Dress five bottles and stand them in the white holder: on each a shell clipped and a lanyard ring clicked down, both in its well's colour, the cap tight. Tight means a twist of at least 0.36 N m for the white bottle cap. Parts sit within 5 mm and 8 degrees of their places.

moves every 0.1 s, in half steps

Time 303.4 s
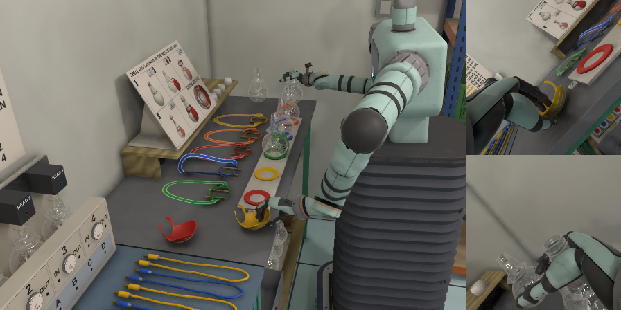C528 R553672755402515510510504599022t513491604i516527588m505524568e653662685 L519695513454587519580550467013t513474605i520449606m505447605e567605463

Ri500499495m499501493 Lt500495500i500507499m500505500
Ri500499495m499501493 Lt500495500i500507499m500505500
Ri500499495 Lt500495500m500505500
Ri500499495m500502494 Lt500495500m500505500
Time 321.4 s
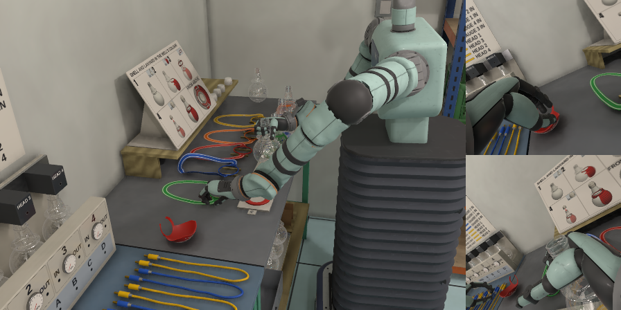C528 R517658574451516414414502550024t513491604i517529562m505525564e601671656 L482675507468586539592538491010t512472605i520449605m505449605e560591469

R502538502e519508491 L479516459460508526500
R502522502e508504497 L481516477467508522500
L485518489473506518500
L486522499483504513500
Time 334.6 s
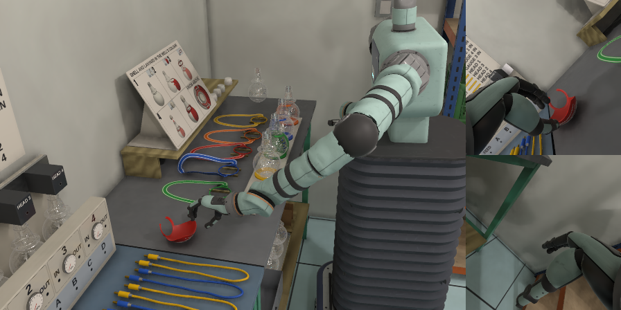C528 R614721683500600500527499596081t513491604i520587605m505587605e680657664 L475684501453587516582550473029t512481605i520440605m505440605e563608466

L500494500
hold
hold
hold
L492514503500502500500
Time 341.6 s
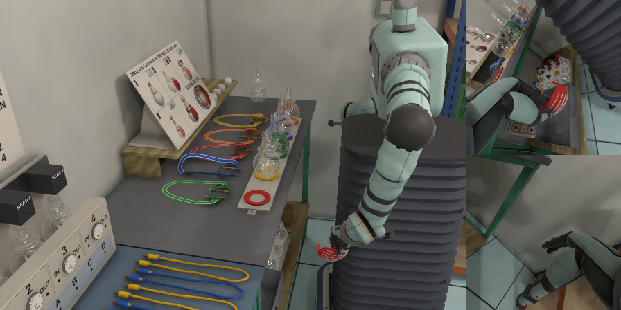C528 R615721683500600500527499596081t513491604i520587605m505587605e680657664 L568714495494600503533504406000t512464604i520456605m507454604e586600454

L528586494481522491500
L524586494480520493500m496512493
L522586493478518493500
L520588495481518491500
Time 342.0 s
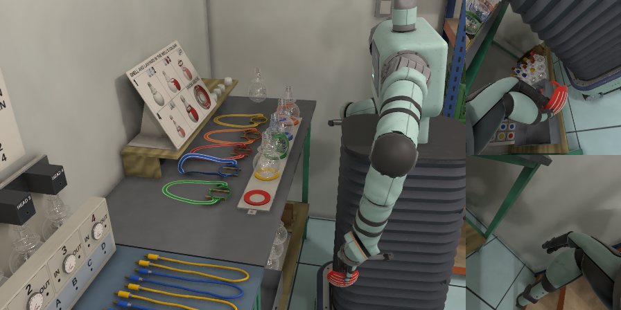C528 R615721683500600500527499596081t513491604i520587605m505587605e680657664 L574735493500599489518489402000t513464604i521456605m508454604e581616458

L518588495481516491500
L516588495480514493500
L516588497480512493500
L514584497480510493500
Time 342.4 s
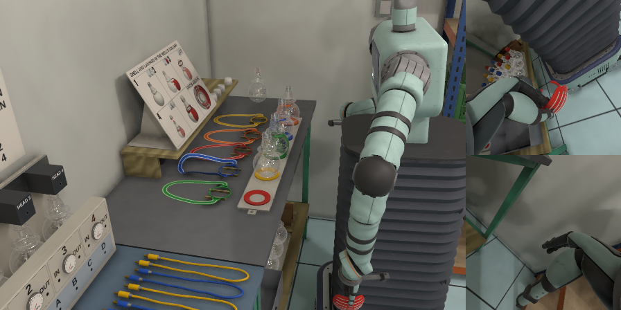C528 R615721683500600500527499596081t513491604i520587605m505587605e680657664 L577753492504597477507477403000t513464604i521456605m508454604e576634466

L512576497482510493500
L510564499482508493500t506479490
L506550500482504493500
L506536500484502495500
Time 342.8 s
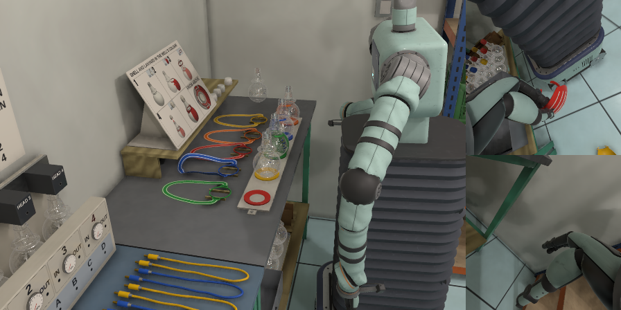C528 R615722683500600500527499596081t513491604i520587605m505587605e680657664 L579769491507593465500465407000t513464604i521456605m508455604e572647478

L504522500486502495500
L502510500
L498500502496500500500
hold
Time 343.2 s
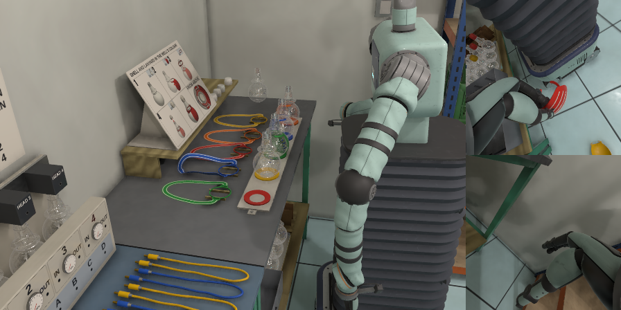C528 R615722683500600500527499596081t513491604i520587605m505587605e680657664 L580772491509590458498458409000t513464604i521456605m508455604e571650483

hold
L502498500
B500506500
B500515500
B500526500
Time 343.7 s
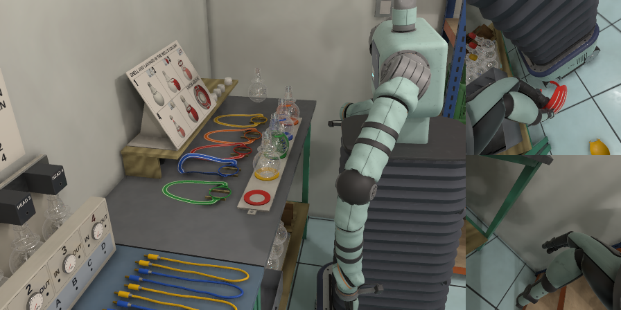C528 R614722681500600500527500596081t513491604i520587605m505587605e679657661 L579771488509590458498458409000t513464604i521456605m508455604e570650480

R499494492 B499536500
L498502494 B499545499
B499552499
B499558500
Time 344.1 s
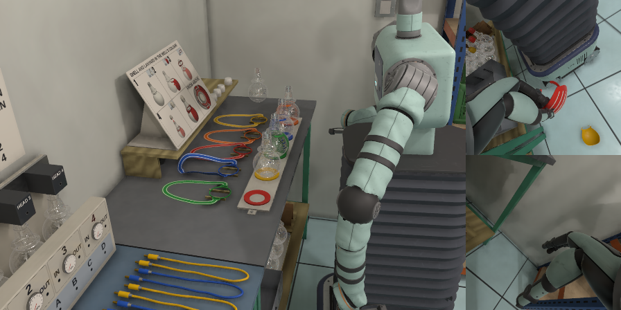C528 R611722661500600500527500596081t513491604i520587605m505587605e676657641 L576772469509590458498458409000t513464604i521456605m508455604e567650461

B499562500
B499564499
B499565499
B499564500
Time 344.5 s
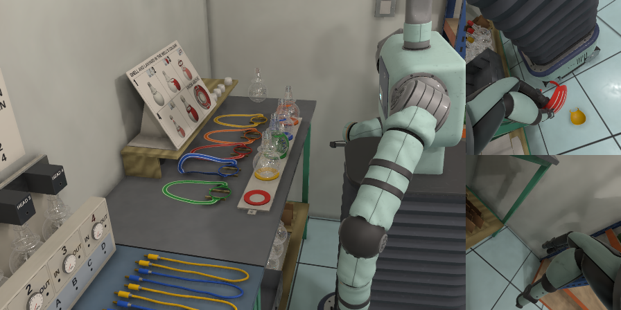C528 R608722637500600500527500596081t513491604i520587605m505587605e672657613 L572772444509590458498458409000t513464604i521456605m508455604e562650433

B499560500
Lt507479490i497511496 B500554499
B500548499
B499540500
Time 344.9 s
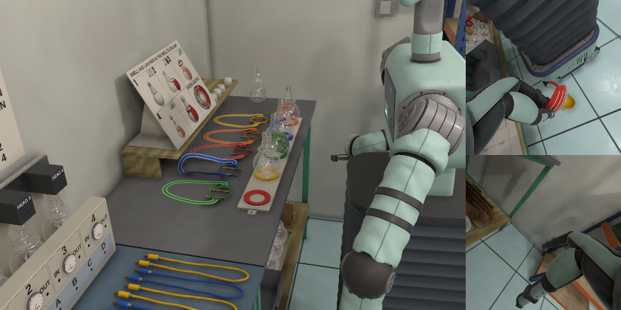C528 R603721608500600501527499596081t513491604i520587605m505587605e668657589 L567772416509591459498459409000t514464604i522456606m508455604e558650409

B499531500
Li496510496m497511494 B500521500
B500510500
hold
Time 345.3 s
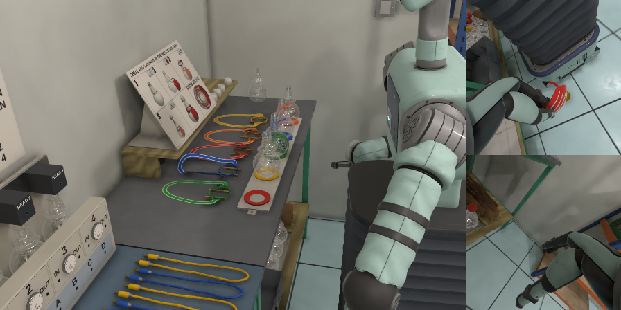C528 R602721598500600501527499596081t513491604i520587605m505587605e667657580 L566772406509591459498459409000t514464604i522456606m508455604e557650399

hold
hold
hold
hold
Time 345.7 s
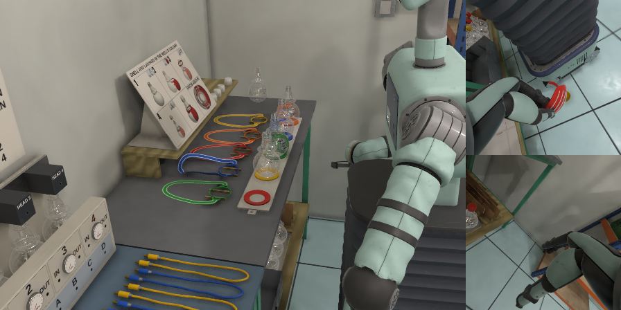C528 R602722599500600500527500596081t513491604i520587605m505587605e667657579 L566772407509590458498458409000t514464604i522456606m508455604e557650399

hold
hold
hold
hold
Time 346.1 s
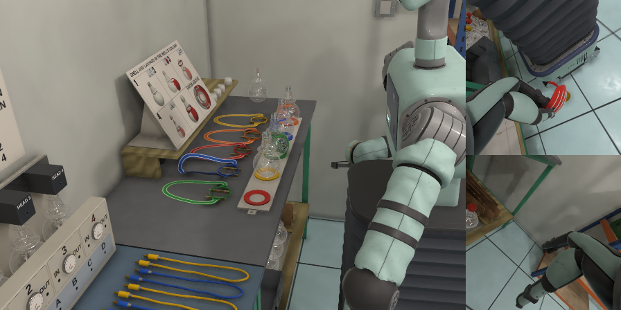C528 R602722599500600500527499596081t513491604i520587605m505587605e667657579 L566772407509590458498458409000t514464604i522456606m508455604e557650399

R500504500e501508490 L502504500
R502512500e501518478 L502512500e500516498
R502520500e501524482 L502520500e498524494
R500528500e498528494 L500528500e499530492
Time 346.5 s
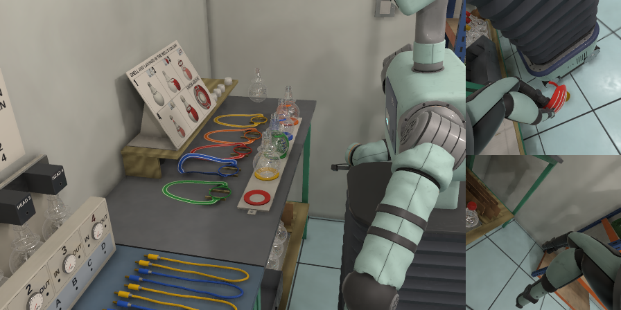C528 R602725599500600500528500596081t513491604i520587605m505587605e667661576 L566775407509590458498458409000t514464604i522456606m508455604e557653399

R502536500e498532500 L500536500e499540492
R502544500500500498500e496534502 L500542500e498546494
R500550500e494536504 L502548500500500498500e500552500
R500546502e496534504 L502546500e500548498
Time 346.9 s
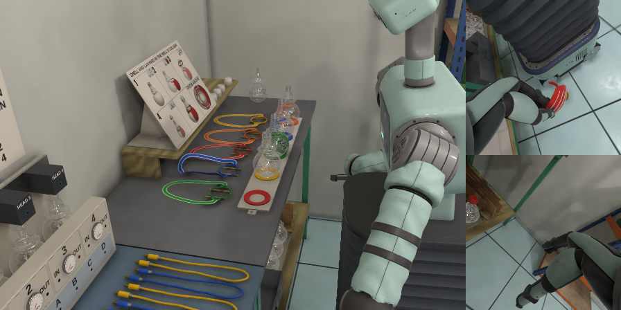C528 R602735599502600500527499596081t513491604i520587605m505587605e666668577 L567785407510590458497459409000t514464604i522456606m508455604e557664398

R502538502e498532504 L502538498e499542492
R502536500e498530504 L502536500e497540490
R502538500e498532504 L502538500e499540490
R502540500e498532504 L502538500e499542490
